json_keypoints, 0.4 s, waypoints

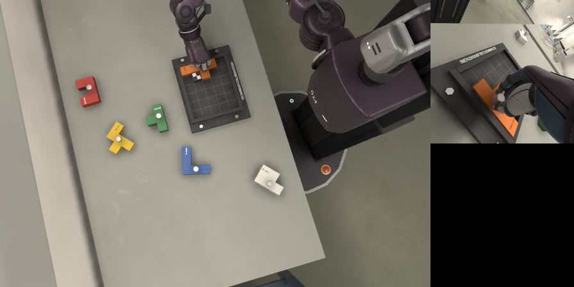R 326 -317 48, 7 1 -100, -7 100 1, 9, tips 13 31 105, 19 55 105, 4 52 103, -7 27 57, -16 28 52. Base. Camera 465 109 1130, -7 -15 -99, -91 40 0
{"arm": {"points": [318.3, -318.5, 167.3, 327.1, -331.9, 47.5, 325.1, -302.5, 47.7], "thumb": [12.7, 31.3, 104.8], "index": [19.3, 54.8, 104.9], "middle": [3.6, 51.8, 103.4], "ring": [-7.5, 27.3, 56.6], "little": [-16.5, 28.3, 52.3]}, "base": [0.0, 0.0, 0.000]}

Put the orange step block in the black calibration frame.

{"arm": {"points": [319.3, -319.7, 165.0, 326.9, -328.1, 45.1, 325.6, -308.1, 45.3], "thumb": [14.7, 33.1, 102.3], "index": [18.8, 54.2, 103.9], "middle": [3.5, 51.9, 101.9], "ring": [-7.5, 26.7, 57.1], "little": [-15.8, 28.4, 52.0]}}
